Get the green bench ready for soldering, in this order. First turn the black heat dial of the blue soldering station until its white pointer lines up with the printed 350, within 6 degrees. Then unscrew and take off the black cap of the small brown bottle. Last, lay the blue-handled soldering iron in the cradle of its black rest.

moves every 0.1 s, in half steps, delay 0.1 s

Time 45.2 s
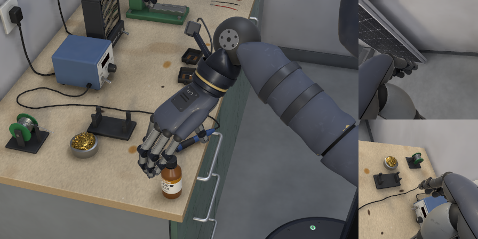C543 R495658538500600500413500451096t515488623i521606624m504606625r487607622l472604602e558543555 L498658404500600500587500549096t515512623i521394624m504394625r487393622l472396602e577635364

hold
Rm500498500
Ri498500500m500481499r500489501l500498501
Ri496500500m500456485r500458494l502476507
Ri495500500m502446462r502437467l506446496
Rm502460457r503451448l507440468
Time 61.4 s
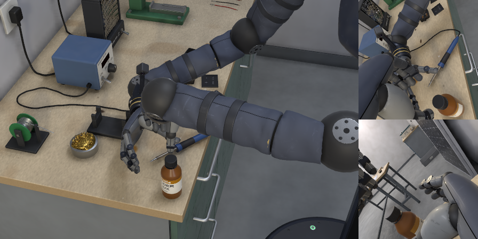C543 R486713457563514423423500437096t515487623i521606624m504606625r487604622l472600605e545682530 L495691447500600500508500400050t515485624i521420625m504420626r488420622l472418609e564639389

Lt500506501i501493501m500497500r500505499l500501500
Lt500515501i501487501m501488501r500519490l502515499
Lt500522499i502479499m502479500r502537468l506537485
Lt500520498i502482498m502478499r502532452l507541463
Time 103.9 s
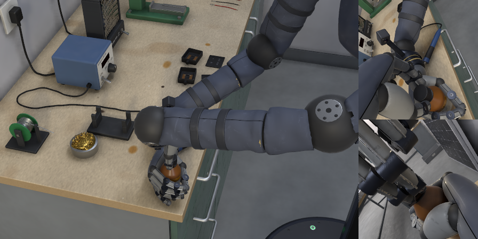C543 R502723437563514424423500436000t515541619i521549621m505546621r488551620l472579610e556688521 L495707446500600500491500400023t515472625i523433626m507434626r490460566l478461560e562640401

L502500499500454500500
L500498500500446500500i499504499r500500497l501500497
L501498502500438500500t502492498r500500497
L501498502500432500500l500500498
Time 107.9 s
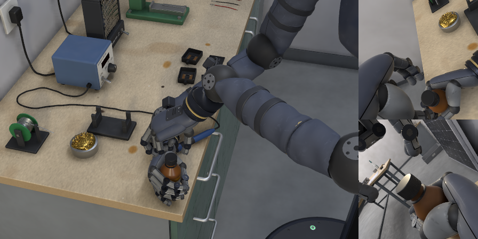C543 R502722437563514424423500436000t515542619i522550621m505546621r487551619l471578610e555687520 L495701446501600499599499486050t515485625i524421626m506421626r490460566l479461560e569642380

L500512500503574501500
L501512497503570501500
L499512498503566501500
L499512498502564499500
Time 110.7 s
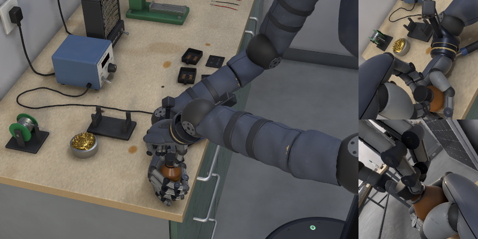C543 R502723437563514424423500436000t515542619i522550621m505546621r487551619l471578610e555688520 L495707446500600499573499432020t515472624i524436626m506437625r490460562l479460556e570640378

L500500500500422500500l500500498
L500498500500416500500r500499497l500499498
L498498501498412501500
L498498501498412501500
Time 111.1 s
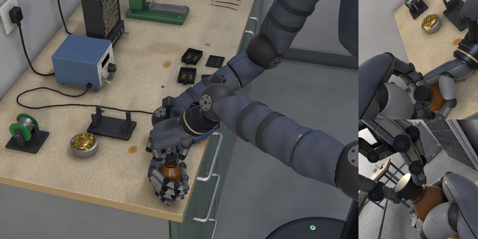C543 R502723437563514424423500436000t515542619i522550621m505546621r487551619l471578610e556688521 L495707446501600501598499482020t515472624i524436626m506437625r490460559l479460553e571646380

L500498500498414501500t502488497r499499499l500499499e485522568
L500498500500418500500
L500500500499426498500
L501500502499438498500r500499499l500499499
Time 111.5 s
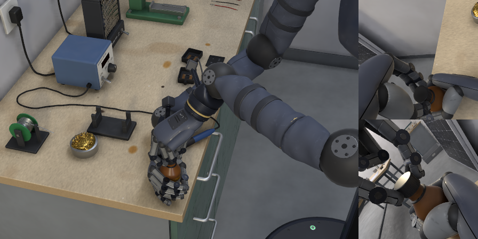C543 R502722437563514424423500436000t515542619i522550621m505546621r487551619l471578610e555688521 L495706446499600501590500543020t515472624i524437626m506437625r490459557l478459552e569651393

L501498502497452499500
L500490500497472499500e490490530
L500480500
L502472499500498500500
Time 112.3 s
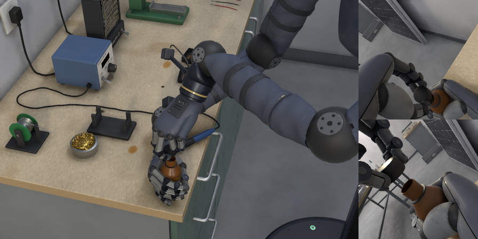C543 R502723437563514424423500436000t515542619i522550621m505546621r487551619l471578610e555687520 L495700446500600500569500573020t515472624i524437626m506437625r490458556l478458551e565648402

L500498500
hold
hold
Rt501514495i499492497m500498499r500499500l500499500
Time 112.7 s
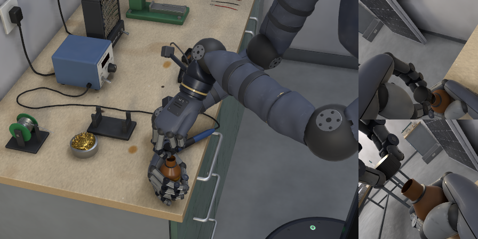C543 R502723437563514424423500436000t515542619i522550621m505546621r487551619l471578610e556688521 L495699446500600500569500573020t515472624i524437626m506437625r490458556l478458551e564646402

Rt500501500i500499500m500499500r500499500l500499500
Rt500499500i500501500m500501500r500501500l500502500
Rt499499499i500502499m500503500r500503500l500504500
Rt499498499i500503499m500505500r500505500l500505500
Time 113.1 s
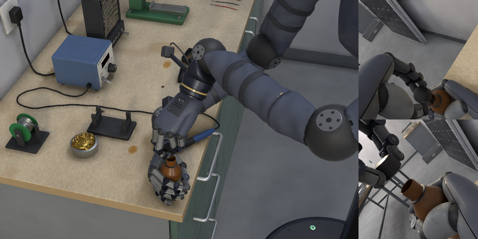C543 R502723437563514424423500436000t516539620i522552622m505545621r487551620l471578610e556688521 L495699446500600500569500573020t515472624i524437626m506437625r490458556l478458551e564646402

Rt499493501i500508501m500513502r499509500l500507500
Rt499478504i502522504m500525504r500521501l501513498
Rt500466504i499532503m500527504r500524502l501518494
Rt500469503i498531502m499526503r501526502l501511496
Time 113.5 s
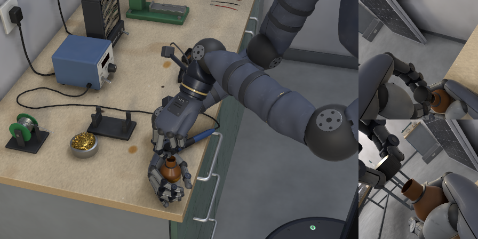C543 R502722437563514424423500436017t515530621i523563624m505560623r486563620l471589609e556688521 L495699446500600500569500573020t515472624i524437626m506437625r490458556l478458551e564646402

Rt501476501i498527500m499525502r501527501l501509496
Rt500482499i499520499m499527500r501524500l500506497
Rm500520498
Rr500509499
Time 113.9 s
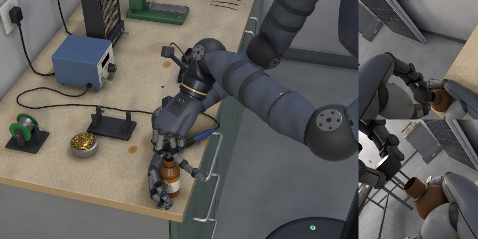C543 R502722437563514424423500436090t515493624i521601625m504596627r488598622l472602603e555688521 L495699446500600500569500573020t515472624i524437626m506437625r490458556l478458551e564646402

Rm500504499
Rm500501500
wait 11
Li499508497m499503499r500499500
hold
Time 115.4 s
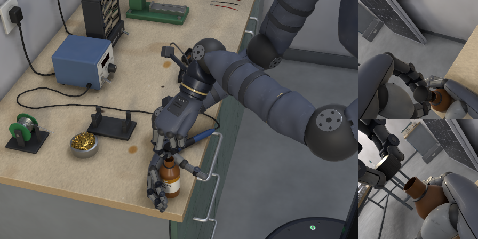C543 R502722437563514424423500436096t515488623i521605624m504607625r488607622l472605602e555688521 L495699446500600500569500573020t515472624i524437626m506437625r490458556l478458551e564646402

hold
hold
hold
hold
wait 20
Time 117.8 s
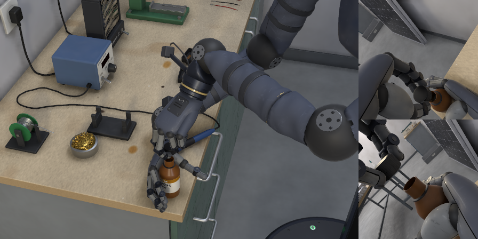C543 R502722437563514424423500436096t515488623i521605624m504607625r488607622l472605602e556688521 L495699446500600500569500573020t515472624i524437626m505437625r490457556l478458551e564646402

hold
hold
R494498506
R484492519
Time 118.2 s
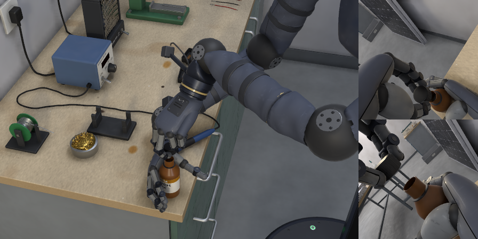C543 R502722437563514424423500436096t515488623i521605624m504607625r488607622l472605602e556688521 L495699446500600500569500573020t515472624i524437626m505437625r490457556l478458551e564646402

R472480536 L500498500500504500500
R462470549 L501494502500516500500
R453458557 L503492501500526500500
R449448562501498502500e467478541 L504490500500534500500
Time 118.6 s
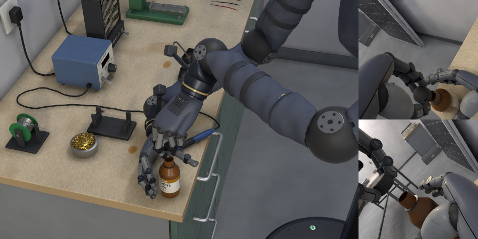C543 R495718445563514424423500436096t515488623i521605624m504607625r488607622l472605602e553686524 L495698447500600500574500567020t515472624i524437626m505437625r490457556l478458551e564646401

R455444565501496506500e466474544 L504490502500538500500t501487496i499508498m501503499
R463448567500490512500e466472540 L505492509500538500500
R472454566501484518500 L509496518500538500500
R481460565503480524500 L510500529502538499500
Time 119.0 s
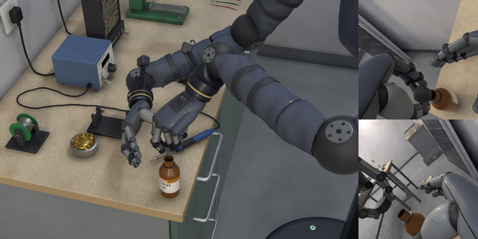C543 R486707459566519427426496433096t515488623i521605624m504607625r488607621l472605602e546681533 L496696448500600500590500545020t515471624i525436626m506437625r490457556l478458551e565645393

R486462565503478528500 L512504535502540499500
R490466565503478528500 L516506542500540500500e500494493
R490466565503476528500 L519508542500538500500e500494496
R490466565504476530500 L517506543501538502500e499496498
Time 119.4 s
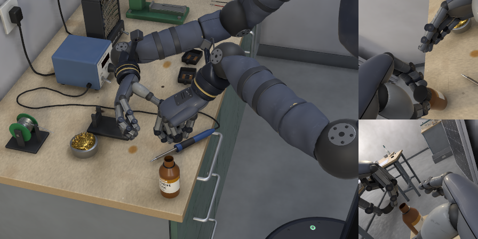C543 R484700474571534438440484422096t515488623i521605624m504606625r488607621l472605602e539675539 L499697456500600500599500517020t515471624i525436626m506436625r490457556l478458551e566644391

R491468559504476530500t500512501i500489501m500492500r500492500l501495503 L516508542500538500500e503506501
R498476550504476530500t500516501i500484501m500487500r500488500l501491505 L516510542500538500500e508518505
R504486542503476528500t500514500i500487500m500487500r500488500 L514520538502534499500e510526508
R509494534503476528500t500506500i500496500m500488500r500488500l500491504 L510534529503526501500
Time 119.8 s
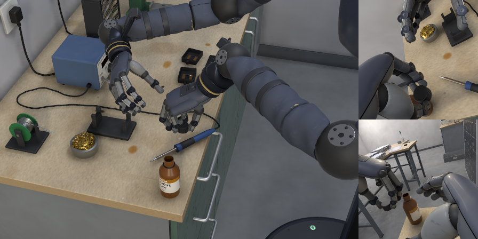C543 R482694486571552452459475412078t515501624i521592625m504596625r488597622l472598606e533668544 L502700465500600499599500489020t515471624i525436626m506436625r490457556l478458551e567645391

R512500528503476528500t500505500i500495500m500495500r500495500l500491503 L506552517503516501500t502488498m499505499e514534512
R513500525504476530500m500495500r500495500l500496501 L501570506500508500500e526550519
R515502524504476530500t500509500m500499500r500496500l500497501 L500582500e528554523
R516502526506476529500t500501500m500498500r500498500 L499586498e530554526
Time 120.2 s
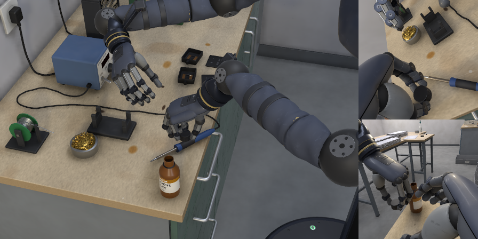C543 R485695493564568466481471406064t515507624i521586625m504588625r488589622l473589609e531665548 L503712468501600500598499478020t515472625i525437626m506437626r490457556l478458551e570653394

R515502524503478528500m500498500r500498500 L499578498e530550526
R515502524503478528500 L499566498
R517504525503476528500 L499552498
R516504526504476530500 L499536498
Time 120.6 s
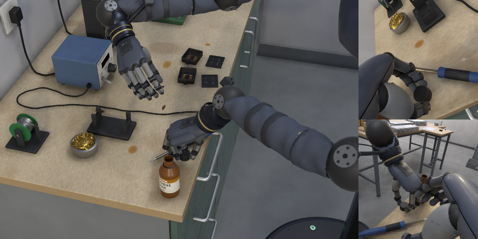C543 R487696499553582478504472404062t515508624i521586625m504586625r488586622l472588609e533663552 L503728468500600500598500478020t515472625i525437626m505437626r490457556l478458551e576663399

R516504526504476530500 L500524500
R516502526504478530500 L502514499
R517502525505478527500 L503508501t503488496
R516504523504478526500
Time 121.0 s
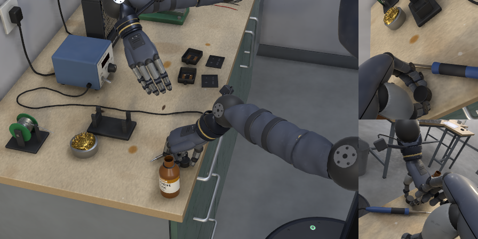C543 R490697505536593489526479406062t515508624i521586625m504586625r488586622l472588609e536661558 L503732468500600500598500478020t515472625i525437626m505437626r490457556l478458551e577665401

R513504518504482521500
R508502514502488515500 L499500498
R505500509501492509500
hold
